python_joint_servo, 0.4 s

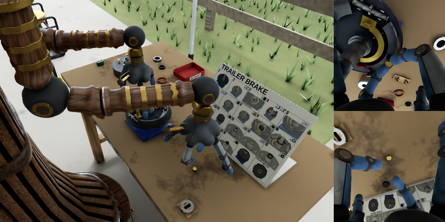R joints 47 -8 -20 99 -3 -92 -48, 442 -405 93, 0 0 -100, 94 34 0, 37, tips 0 -34 167, 127 0 172, 0 22 163, -126 0 173. L joints -10 -1 -26 95 0 -94 15, 442 -24 108, 0 0 -100, -94 35 0, 12, tips 0 16 163, 130 0 169, 0 -16 163, -133 0 168. Torso joints 674. Base. Camera 22 -794 797, 45 60 -66, 81 -59 0
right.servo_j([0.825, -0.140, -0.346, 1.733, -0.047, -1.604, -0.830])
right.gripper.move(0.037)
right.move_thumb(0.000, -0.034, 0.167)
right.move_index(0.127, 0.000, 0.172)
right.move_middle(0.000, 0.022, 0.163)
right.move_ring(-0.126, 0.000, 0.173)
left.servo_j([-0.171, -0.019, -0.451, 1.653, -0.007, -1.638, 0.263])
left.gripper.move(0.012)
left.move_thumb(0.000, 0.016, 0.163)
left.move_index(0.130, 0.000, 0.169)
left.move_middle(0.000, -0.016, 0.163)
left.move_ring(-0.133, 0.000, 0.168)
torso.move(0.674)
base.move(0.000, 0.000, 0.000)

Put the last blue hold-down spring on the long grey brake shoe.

right.servo_j([0.823, -0.137, -0.345, 1.708, -0.046, -1.579, -0.828])
right.gripper.move(0.029)
right.move_thumb(0.000, -0.025, 0.162)
right.move_index(0.146, 0.000, 0.157)
right.move_middle(0.000, 0.023, 0.163)
right.move_ring(-0.146, 0.000, 0.157)
left.servo_j([-0.170, -0.019, -0.451, 1.647, -0.007, -1.630, 0.262])
left.gripper.move(0.000)
left.move_thumb(0.000, 0.014, 0.162)
left.move_middle(0.000, -0.013, 0.161)
left.move_ring(-0.137, 0.000, 0.165)
